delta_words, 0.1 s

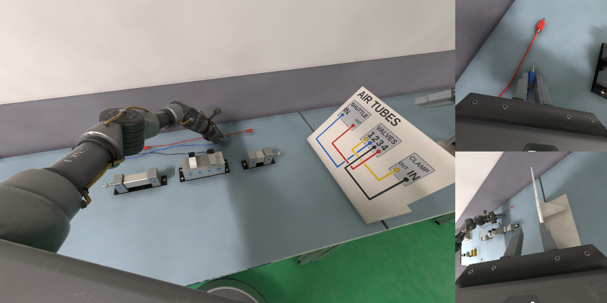R 581 341 481, -53 68 51, 84 50 20, 34. L -14 651 638, 57 77 30, 46 0 -89, 14. Base. Head 12 50. Camera 670, 0 76 65, 100 0 0

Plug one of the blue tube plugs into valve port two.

R right 0 L left 1 up 33 near 4 tipaway 2 ccw 3 tipright 2 close 14 B500500500 E500500
